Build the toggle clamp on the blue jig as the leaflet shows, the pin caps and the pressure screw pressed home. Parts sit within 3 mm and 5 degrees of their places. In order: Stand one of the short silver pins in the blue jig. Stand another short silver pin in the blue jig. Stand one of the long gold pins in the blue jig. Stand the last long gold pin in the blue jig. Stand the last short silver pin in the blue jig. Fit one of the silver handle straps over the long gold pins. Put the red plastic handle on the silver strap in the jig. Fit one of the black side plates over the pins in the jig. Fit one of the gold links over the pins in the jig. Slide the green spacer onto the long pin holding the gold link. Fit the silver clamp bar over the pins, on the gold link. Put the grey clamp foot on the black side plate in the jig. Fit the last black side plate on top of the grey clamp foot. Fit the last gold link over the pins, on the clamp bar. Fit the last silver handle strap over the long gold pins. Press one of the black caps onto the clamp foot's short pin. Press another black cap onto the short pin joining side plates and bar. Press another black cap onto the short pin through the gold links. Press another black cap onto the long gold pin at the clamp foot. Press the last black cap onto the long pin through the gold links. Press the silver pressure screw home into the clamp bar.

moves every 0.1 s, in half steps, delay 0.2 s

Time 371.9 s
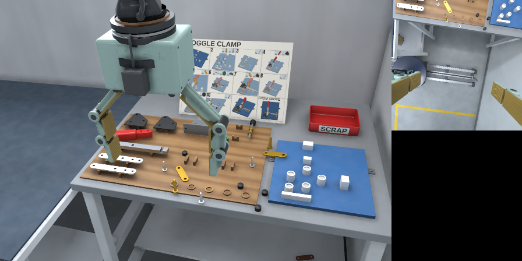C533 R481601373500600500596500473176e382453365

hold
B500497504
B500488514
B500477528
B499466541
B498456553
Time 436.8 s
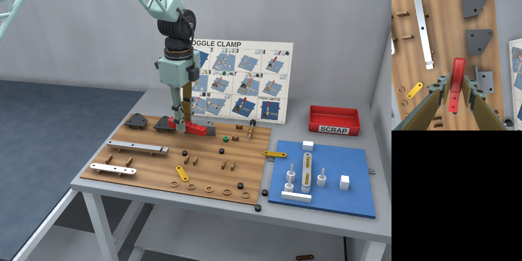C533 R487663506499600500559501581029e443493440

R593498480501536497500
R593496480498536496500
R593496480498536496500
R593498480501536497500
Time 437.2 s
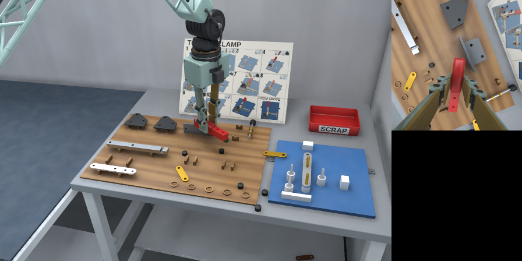C533 R508663501498600500579501561029e454498436

R595496479501536497500
R593498480501536497500
R593498480500536496500
R594498478500536496500
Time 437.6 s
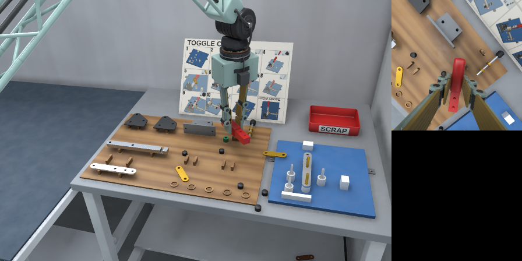C533 R529662497498600500593502537029e466504432

R593498480500536496500
R593498480501536497500
R593498480501536497500
R593498480501536497500
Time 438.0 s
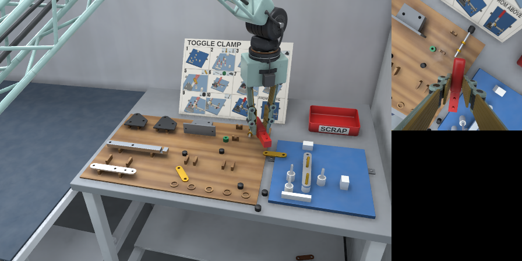C533 R549662492499600500600501509029e476513428

R589504482500532496500
R585510482500528496500
R575516485500522496500
R561520488501514497500
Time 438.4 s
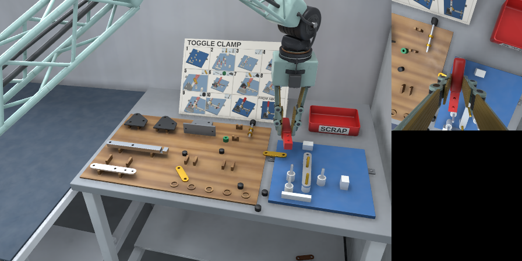C533 R569662487498600500598501482029e487525425

R543526492501508497500
R528530493
R513524498
R504516500
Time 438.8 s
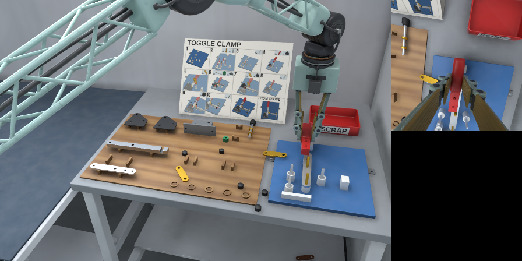C533 R582667484498600500596502472029e494536424

R500506500501500497500
hold
R498498501
hold
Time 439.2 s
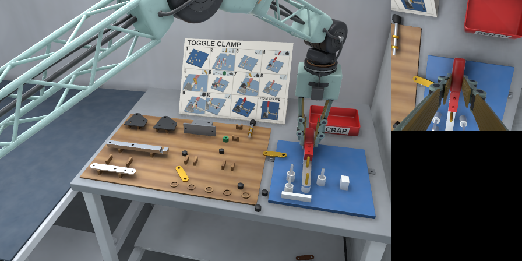C533 R583670484500600500596500473029e494536424

hold
hold
R500500500
R500502500
R501506502
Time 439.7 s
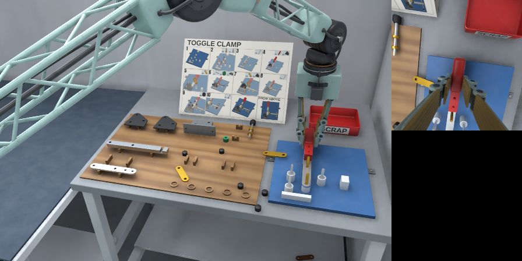C533 R583670484500600500596500473029e494536424

R501508502
R500506500
hold
hold
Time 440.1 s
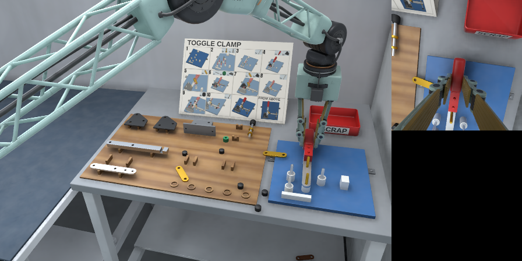C533 R583672484500600500596500473029e494537424

hold
R500500500500502500510
hold
R500500500500500500500
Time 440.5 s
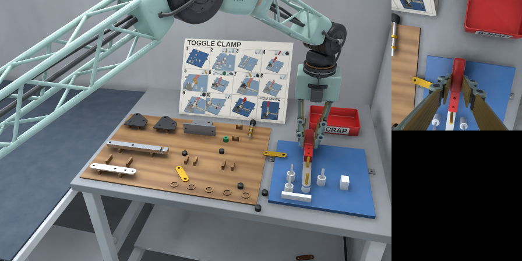C533 R583672484500600500596500472029e494537424

hold
R500494500
R500480500
R498466501
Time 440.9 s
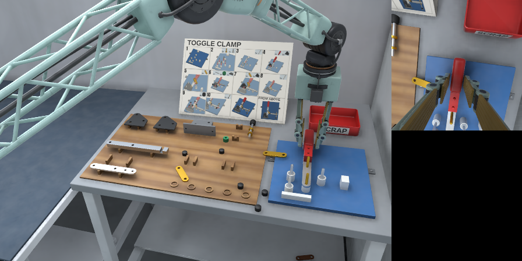C533 R583671484500600500596500472039e494537424

R496458502
R486460507500500500540
R469468513500500500540
R448480521500500500540
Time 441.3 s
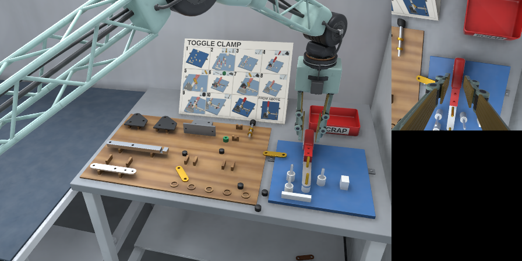C533 R582663485500600501596500472039e492531423

R428488531498500501540
R413494537498500501540
R407500542
R404504541
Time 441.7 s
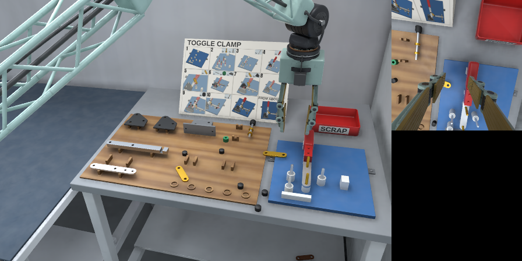C533 R567660492501600501596499472078e483521427

R405504543
R404506541
R404504541
R404506541
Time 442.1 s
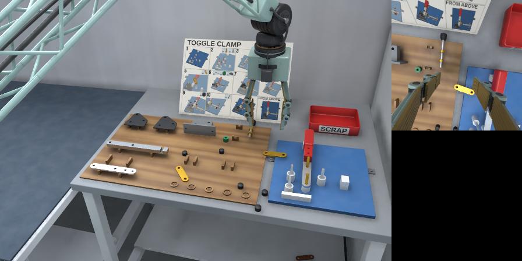C533 R545661501502600500596499472089e471512434

R403506544
R405506543
R404506541
R404506541
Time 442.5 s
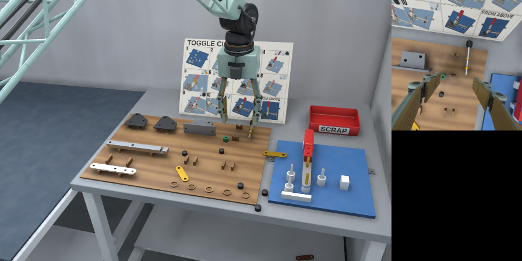C533 R524663511502600500596499472089e460507440

R404504541
R405506543500502504500
R404506541
R404508541
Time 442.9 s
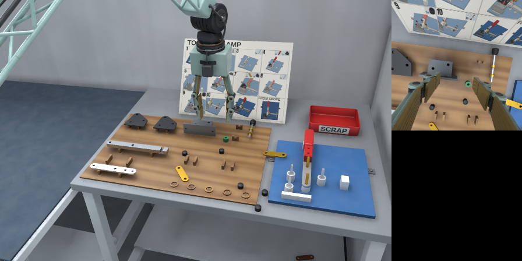C533 R503664520501600500596499471089e448504447

R402508542
R409508541
R414508538
R425512533
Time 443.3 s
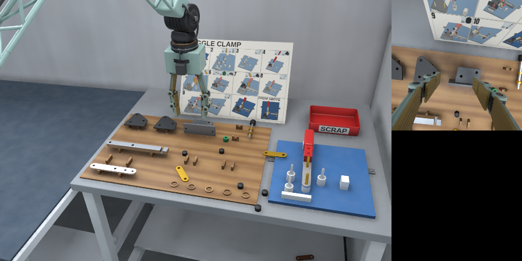C533 R482666530501600500596499471089e436503454

R437516527
R451520522501500502500
R463522516
R476522510
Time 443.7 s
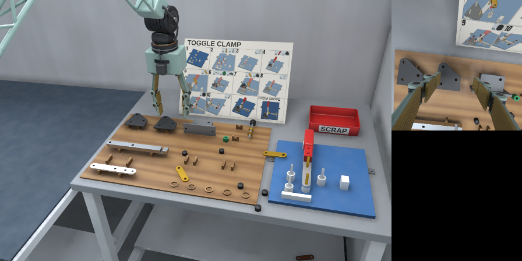C533 R468669536501600500596499471089e428504459

R490518503
R498510501
hold
hold
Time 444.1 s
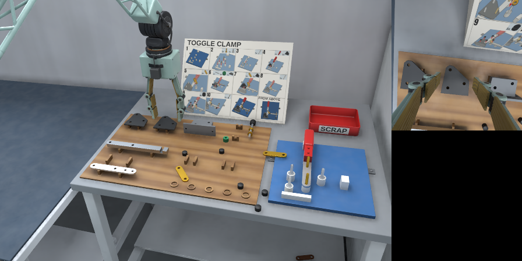C533 R464673538500600500596500471089e427506461

hold
R498510501
R498518501
R500518500
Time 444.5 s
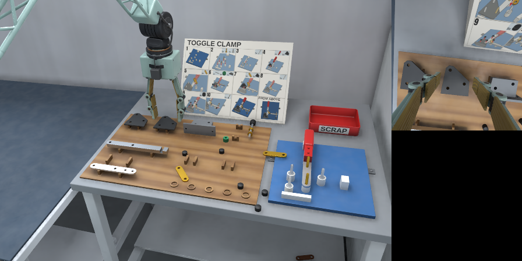C533 R464674538500600500596500471089e428507462

R500510500
R500506500
hold
hold
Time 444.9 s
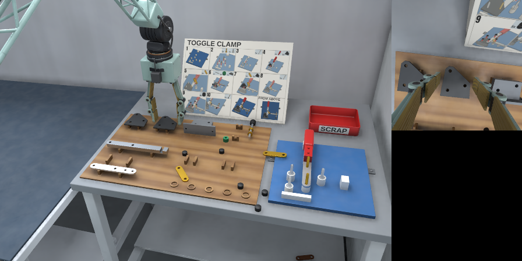C533 R464676538500600500596500471089e428508463

R500500500500500500460
R500500500500500500460
R500500500500500500460
R500500500500500500460
R500500500500500500460
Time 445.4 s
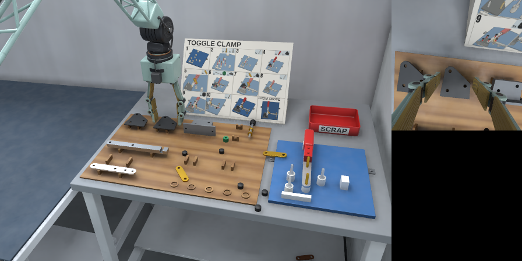C533 R464677538500600500596500471083e428508463

R500502500500500500490
R502494499500500500490
R504480498500500500490
R507464492
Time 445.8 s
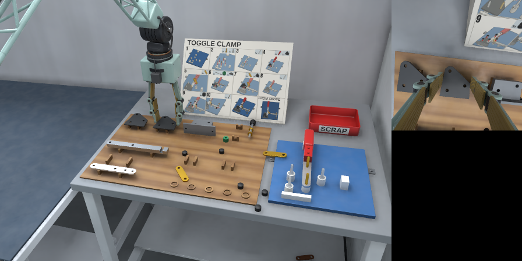C533 R464676538500600500596500471076e428508462

R517458485
R530462474
R540468464
R551474454
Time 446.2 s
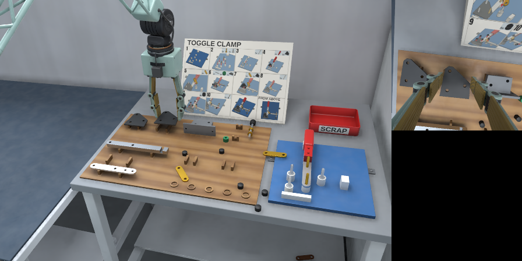C533 R468668534501600501596500471076e429502458

R564480444
R572488437
R576490433
R579490429
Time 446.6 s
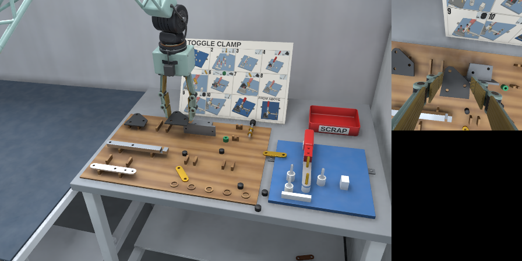C533 R481664522500600501596501471076e437498449

R579492429
R579492429
R579492429
R577492430
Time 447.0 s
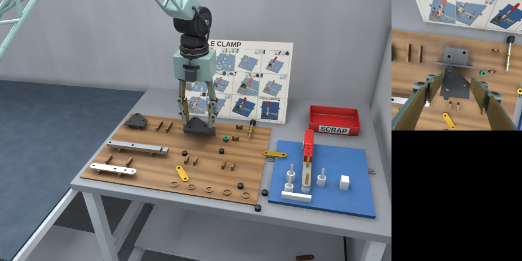C533 R499662506499600501596501471076e447495439

R577492430497502499500
R579492429
R580492431
R578492432
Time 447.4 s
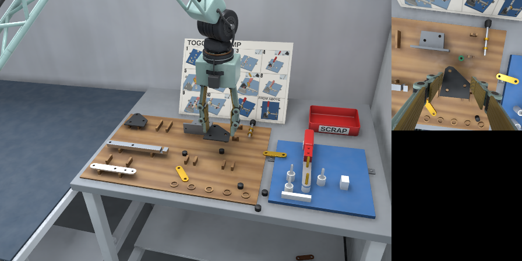C533 R516661490499600501595501470076e457494429

R579494429
R579494429
R579492429
R578492432
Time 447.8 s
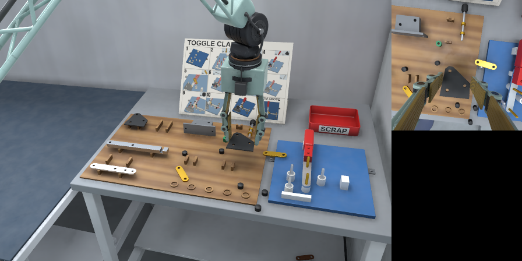C533 R533660475499600501595501470076e467495419

R578492432
R574496434
R571496436
R561500443
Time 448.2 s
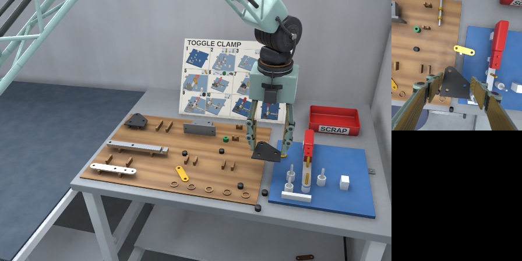C533 R550658459499600501595501470076e476497410

R553502454
R544506462
R535512471
R521514480
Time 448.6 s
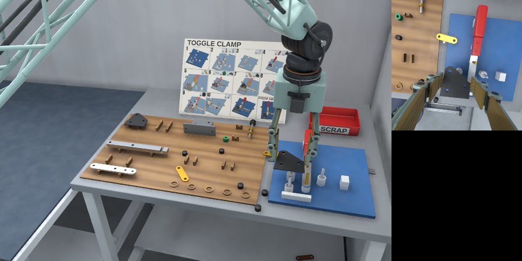C533 R562659448499600500595501470076e483500403

R511514490
R504508496
hold
hold
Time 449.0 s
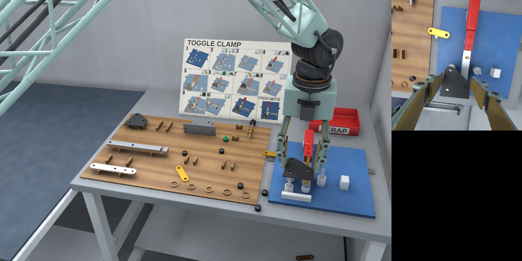C533 R566662445500600500595500470076e486502402

hold
R498500501500502500500
R501502502
R501504502
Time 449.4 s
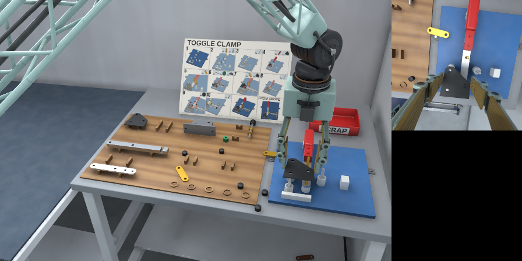C533 R565662445500600500595500470076e485502402

R500508500
R500508500
R500508500
R500508500
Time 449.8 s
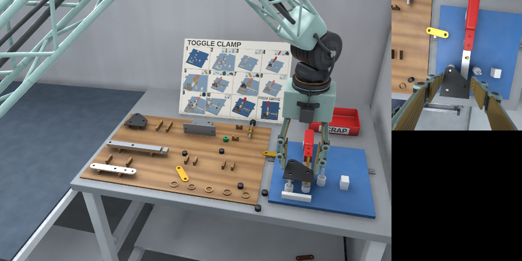C533 R566664445500600500595500469076e486503403

R500510500
R500510500
R500510500
R500508500
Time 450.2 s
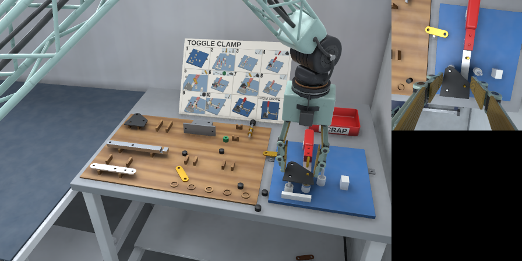C533 R566666445500600500595500469076e487505403

R500508500
R500508500
R500510500
R500508500
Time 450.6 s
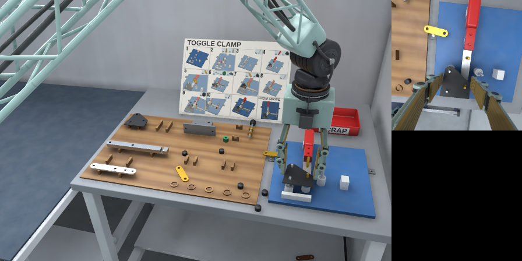C533 R566668445500600500595500469076e488506403

R500508500
R500508500
R500508500
R500508500
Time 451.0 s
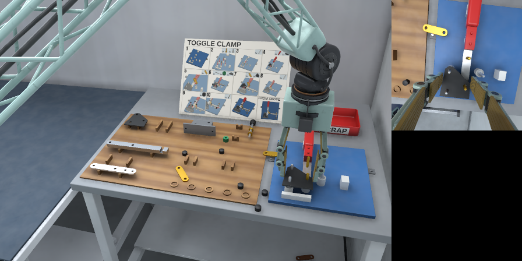C533 R566671445500600500595500469076e488507404

R500508500
R500508500
hold
hold
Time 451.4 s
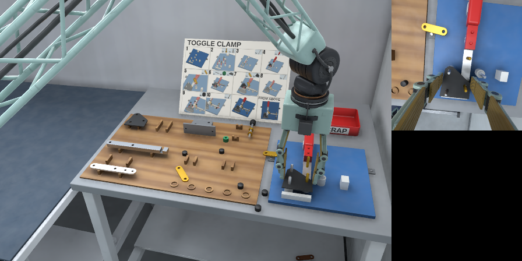C533 R566673445500600500595500469076e489508404

hold
R500500500500500500510
hold
hold
hold
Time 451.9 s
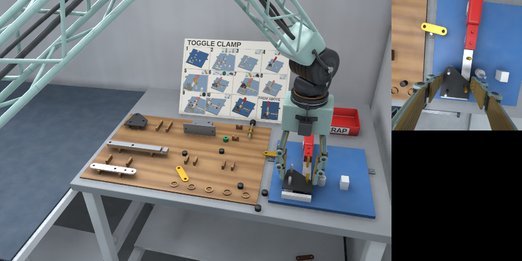C533 R566673445500600500595500469076e489508404

hold
hold
R499492498
R499480498
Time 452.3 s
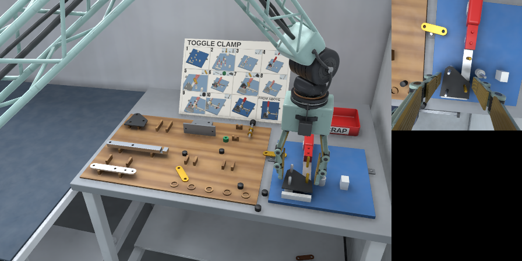C533 R566673445500600500595500469086e489508404

R500462500
R501448502
R498444505500504500460
R496452513501510502460
